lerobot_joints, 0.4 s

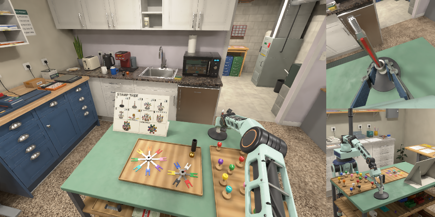R joints 16 75 24 46 -44 20 23, 900 -98 80, 70 -6 -71, -9 -100 0, 29. Torso joints 431. Base. Head 11 31. Camera 9 152 731, 84 16 -51, 18 -98 0
{"j1.pos": 15.8, "j2.pos": 75.1, "j3.pos": 24.1, "j4.pos": 45.6, "j5.pos": -44.3, "j6.pos": 19.5, "j7.pos": 23.3, "grip.pos": 21, "t1.pos": 431.0, "forward.pos": 0.0, "left.pos": 0.0, "turn_left.pos": 0.0, "pan.pos": 10.7, "tilt.pos": 31.0}

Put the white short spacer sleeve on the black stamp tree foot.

{"j1.pos": 15.7, "j2.pos": 75.8, "j3.pos": 24.3, "j4.pos": 44.7, "j5.pos": -44.3, "j6.pos": 19.6, "j7.pos": 23.0, "grip.pos": 18, "t1.pos": 431.0, "forward.pos": 0.0, "left.pos": 0.0, "turn_left.pos": 0.0, "pan.pos": 10.7, "tilt.pos": 31.0}
